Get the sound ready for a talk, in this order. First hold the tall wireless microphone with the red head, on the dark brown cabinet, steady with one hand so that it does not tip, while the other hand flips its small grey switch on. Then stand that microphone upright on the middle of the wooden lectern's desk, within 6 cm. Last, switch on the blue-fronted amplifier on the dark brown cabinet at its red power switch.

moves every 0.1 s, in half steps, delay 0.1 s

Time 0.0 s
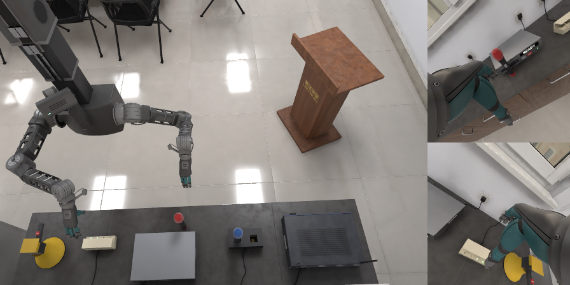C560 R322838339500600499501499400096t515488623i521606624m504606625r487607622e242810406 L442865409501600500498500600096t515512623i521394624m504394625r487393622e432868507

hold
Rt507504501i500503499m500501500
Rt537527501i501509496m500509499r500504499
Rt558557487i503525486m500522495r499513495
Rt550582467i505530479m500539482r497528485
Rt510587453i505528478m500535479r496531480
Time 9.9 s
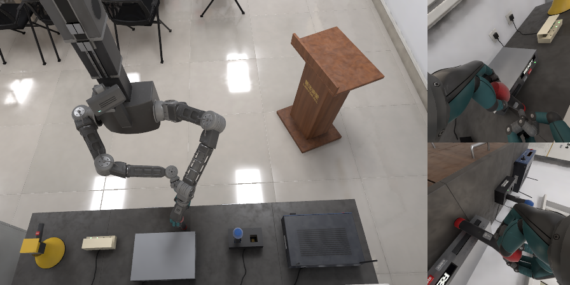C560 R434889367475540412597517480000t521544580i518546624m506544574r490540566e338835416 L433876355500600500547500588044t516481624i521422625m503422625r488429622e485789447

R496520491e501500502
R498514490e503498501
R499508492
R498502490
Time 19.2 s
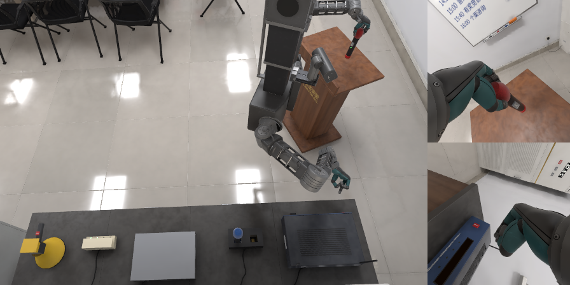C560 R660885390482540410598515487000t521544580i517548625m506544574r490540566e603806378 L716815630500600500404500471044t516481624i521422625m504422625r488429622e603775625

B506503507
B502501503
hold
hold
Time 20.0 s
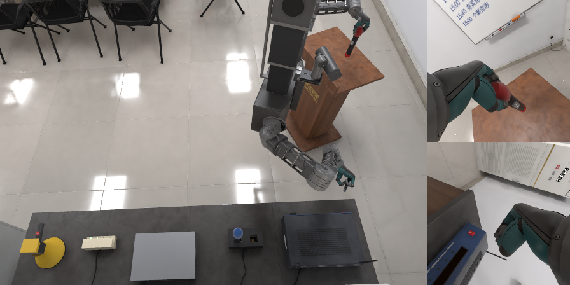C560 R664885391483540410598515488000t521544580i517548625m506544574r490540566e606806378 L716815633500600500405500469044t517481624i521422625m504422625r488429622e603776626

L496514558
L496524573
L495540576
L496554571
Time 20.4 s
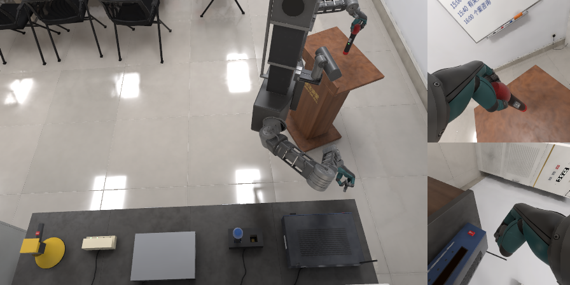C560 R664885391483540410598515489000t521544580i517548625m506544574r490540566e606806378 L714820646500600500405500469044t517481624i521422625m504422625r488429622e603781629

L496568556t502461486
L496576541
L498568525e498512505
L498554512
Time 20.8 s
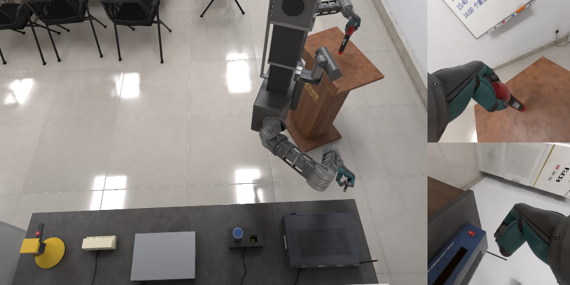C560 R664885391483540410598515489000t521544580i517548625m506544574r490540566e606806378 L713835657500600500405500469044t516481624i521422625m504422625r488429622e603787631

L500536504
L500520500
L500508500
hold
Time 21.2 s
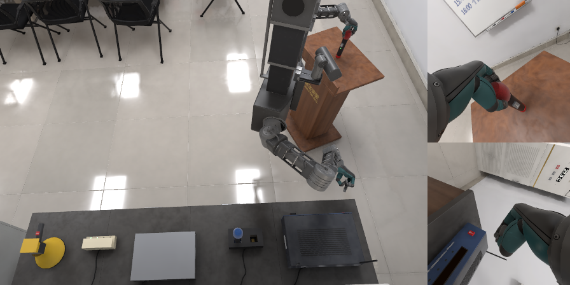C560 R664885391483540410598515488000t521544580i517548625m506544574r490540566e606806378 L713842658500600500405500469044t516481624i521422625m504422625r488429622e603787632

hold
hold
hold
L500502500
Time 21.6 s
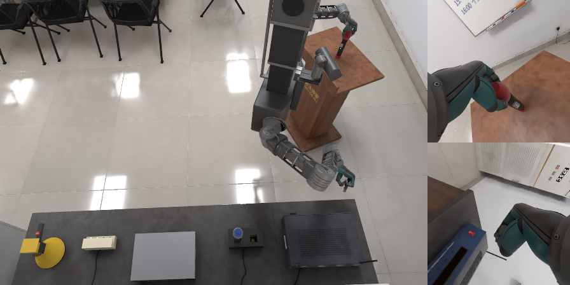C560 R664885391483540410598515488000t521544580i517548625m506544574r490540566e606806378 L713842658500600500405500469044t516481624i521422625m504422625r488429622e603787632

L500506500
L500508500
L501508502
L501508502
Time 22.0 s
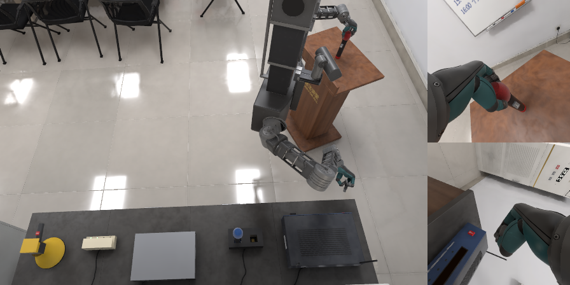C560 R664885391483540410598515488000t521544580i517548625m506544574r490540566e606806378 L713844658500600500405500469044t516481624i521422625m504422625r488429622e603788632

L500498500
hold
hold
hold
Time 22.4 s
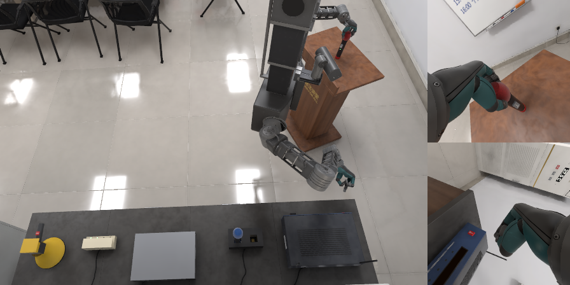C560 R664885391483540410598515488000t521544580i517548625m506544574r490540566e606806378 L713844658500600500405500469044t516481624i521422625m504422625r488429622e603788632

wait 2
L500500500t501466490i499522495m501515496
Lt500485498i499509499m500506499
Lt500501500i500499500m500499500r500499500
Lt501502500i500497500m500497500r500497500
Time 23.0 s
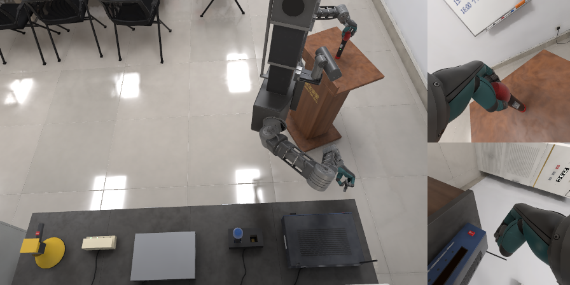C560 R664885391483540410598515488000t521544580i517548625m506544574r490540566e606806378 L713844658500600500405500469046t516483625i521422626m504422625r488429622e603788632

Lt501503499i500495500m500495500r500495500
Lt500511499i500490500m500490500r500487500
Lt499510500i500492500m500493500
Lt499505500i500499500m500499500
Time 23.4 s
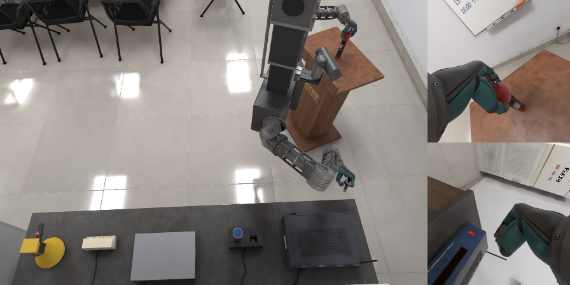C560 R664885391483540410598515488000t521544580i517548625m506544574r490540566e606806378 L713844658500600500405500469064t516492624i521413626m504412625r488418622e603788632

L500498500t499504500i500499500m500499500r500493500
R500510489 L500486500t500508500i500493500m500493500r500489500
R501526476 L498468501
R503548460 L497444499t500505500
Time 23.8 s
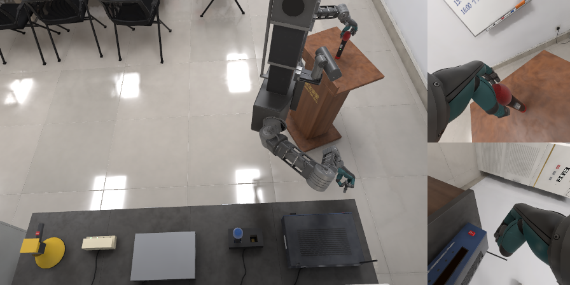C560 R664888389483540410598515488000t521544580i517548625m506544574r490540566e606807378 L713841658500600500405500469077t515499624i521407626m504407626r488407622e603787632

R504566448 L493422494
R503564446501500502500 L478416479502500495500
R501550452 L458422463504500490500
R500530463 L440442450503500486500e416494486
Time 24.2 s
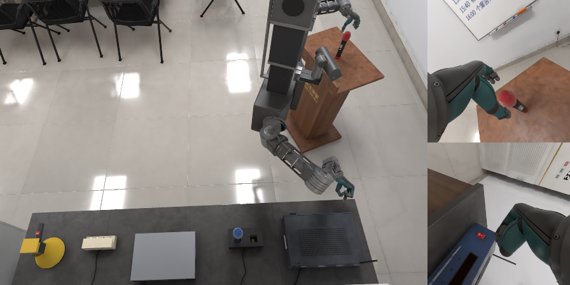C560 R665900378483540410598516488000t521544580i517548625m506544574r490540566e605813376 L708824653504600502405504469080t515501624i521406626m504406625r488405622e595783629

R499514477500500500500 L429462439504500483500e403530496
R502504488 L424476434506502482500e403562502
L427486435506502484500e412578503
R499500498 L445494452503500488500e442568501
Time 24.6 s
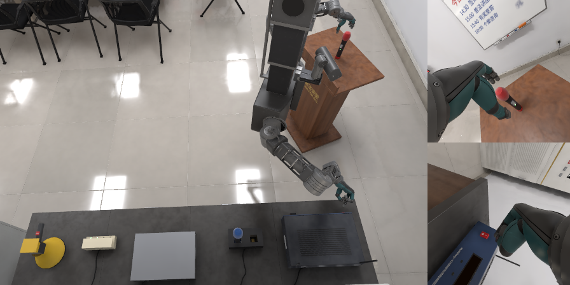C560 R665902375482540410598516488000t521544580i517548625m506544574r490540566e604814375 L693818640517598506406518470080t515501624i521406626m504406625r488405622e575794628

L468496470501500493500e465544500
L486498487e487522501
L496500495
hold
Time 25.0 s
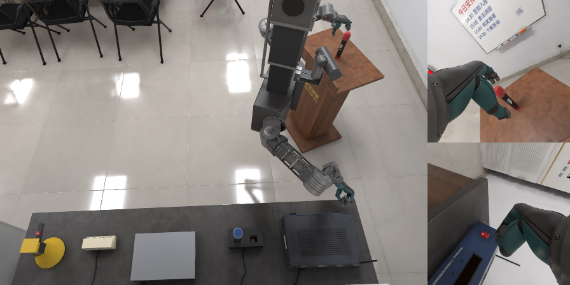C560 R665902375483540410598516488000t521544580i517548625m506544574r490540566e604814375 L689818636520598507407521470080t515501624i521406626m504406625r488405622e570800628

hold
R501508497
R499514494
R499518492
R497520493
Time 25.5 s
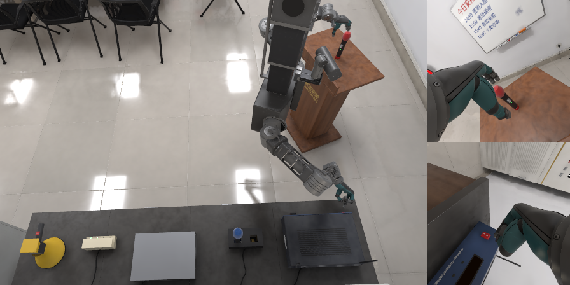C560 R665904374482540410598516488000t521544580i517548625m506544574r490540566e604815375 L689818636520598507407521470080t515501624i521406626m504406625r488405622e570800628

R499520492
R500518489
R501512491
R499506492
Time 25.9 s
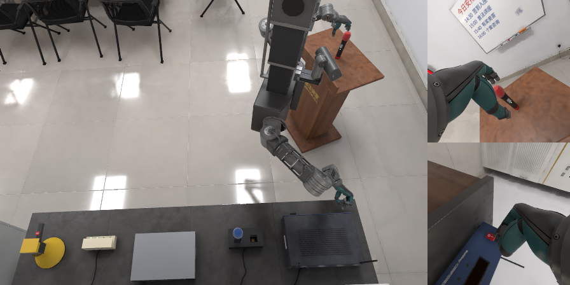C560 R665908372482540410598516488000t521544580i517548625m506544574r490540566e605817376 L689818636519598507407521470080t515501624i521406626m504406625r488405622e570800628

R500502489
R501500487
R501498487
R500498489
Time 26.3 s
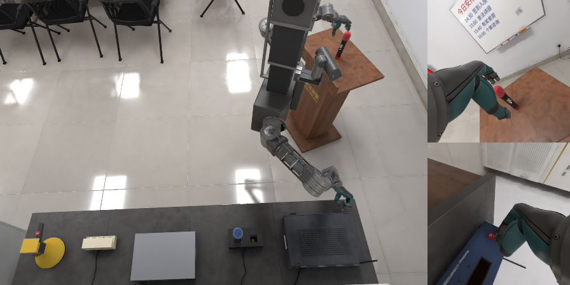C560 R665909370483540410598516488000t521544580i517548624m506544574r490540566e604817375 L689818636519598507407521470080t515501624i521406626m504406625r488405622e570800628

R498498490
R499498492
hold
R499498498
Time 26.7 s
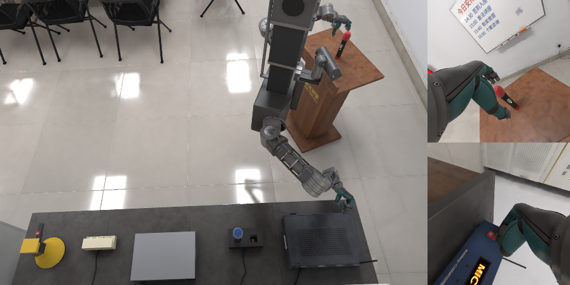C560 R665908368483540410598516488000t521544580i517547624m506544574r490540566e603816375 L689818636519598507407521470080t515501624i521406626m504406625r488405622e570800628

R500498520
R499496548
R499490581
R499484596
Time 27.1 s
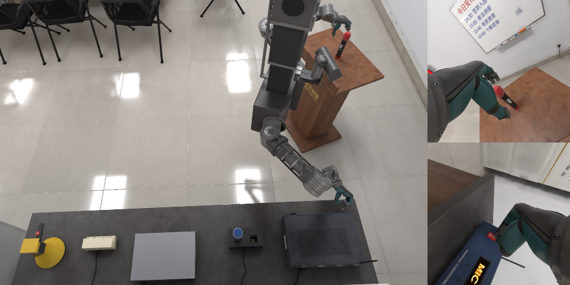C560 R664908375482540410598516488000t521544580i517548625m506544574r490540566e607817377 L689818636519598507407521470080t515501624i521406626m504406625r488405622e570800628

R498484572e526508520
R498488542
R498494516
hold
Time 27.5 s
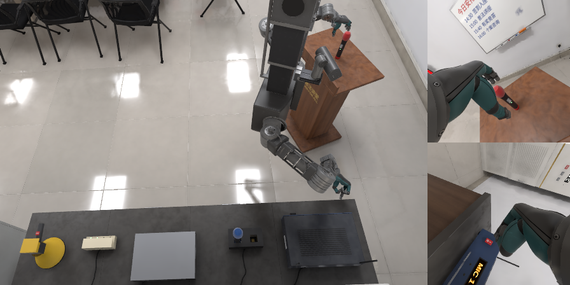C560 R664905389483540410598516488000t521544580i517548625m506544574r490540566e611818380 L689818636519598507407521470080t515501624i521406626m504406625r488405622e570800628

hold
hold
hold
hold
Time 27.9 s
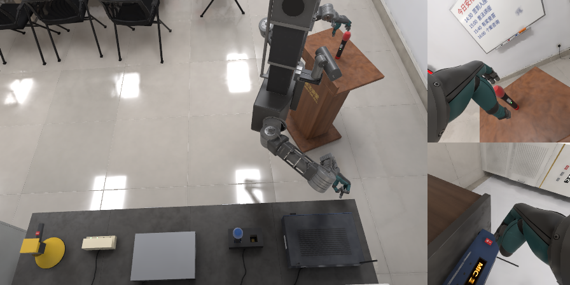C560 R664905389482540410598516488000t521544580i517548625m506544574r490540566e611818381 L689818636519598507407521470080t515501624i521406626m504406625r488405622e570800628

hold
hold
hold
hold
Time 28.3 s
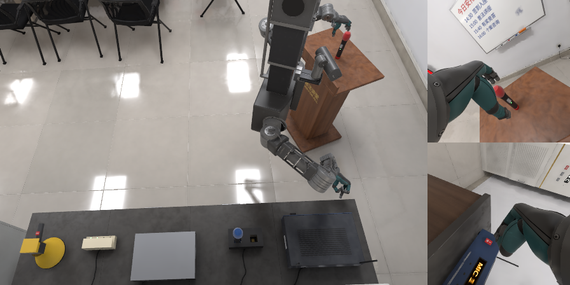C560 R664905389482540410598516488000t521544580i517548625m506544574r490540566e611818381 L689818636519598507407521470080t515501624i521406626m504406625r488405622e570800628

done
